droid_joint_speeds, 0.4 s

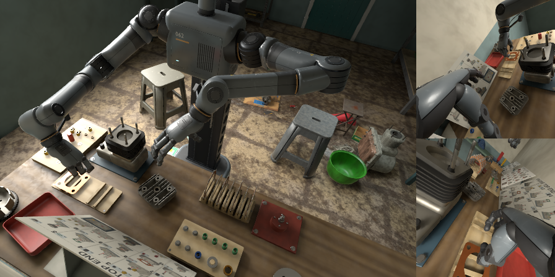R joints 43 35 -26 72 80 -82 -60, 635 -182 69, -1 0 -100, 13 99 0, 15, tips 17 24 107, 26 67 108, 6 44 74, -13 40 66. L joints 69 89 -68 138 70 -50 41, 503 142 244, 0 0 -100, -83 56 0, 96, tips 16 29 114, 31 -122 114, 6 -122 115, -20 -122 112. Torso joints 685. Base. Camera 947 400 832, -65 -24 -72, -43 90 9

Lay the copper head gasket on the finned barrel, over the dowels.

[0.13, -0.14, -0.07, -0.44, 0.03, 0.02, -0.39, 0.82, -0.001, 0.000, 0.002, -0.001, 0.005, 0.003, 0.000, 0.000, 0.002, 0.000, 0.000, 0.000, 0.00, -0.01, 0.00, -0.01, 0.00, 0.00, 0.00, 0.00, 0.000, 0.000, 0.000, 0.000, 0.000, 0.000, 0.000, 0.000, 0.000, 0.000, 0.000, 0.000, 0.000, 0.000, 0.000, 0.000]
